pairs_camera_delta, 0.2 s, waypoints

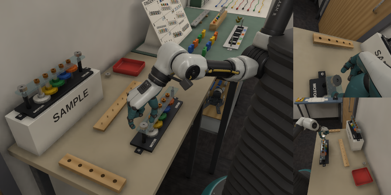R -13 77 769, -1 80 60, -89 27 -37, 30, tips 15 16 124, 15 78 125, 6 43 74, -10 41 66, -21 39 60. Base. Camera 608, 0 -81 -59

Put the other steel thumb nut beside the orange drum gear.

position x=-1 y=-13 z=-10 grip=-1 index index_x=+0 index_y=+0 index_z=+0 middle middle_x=+0 middle_y=+0 middle_z=+0 ring ring_x=+0 ring_y=+0 ring_z=+0 little little_x=+0 little_y=+0 little_z=-1
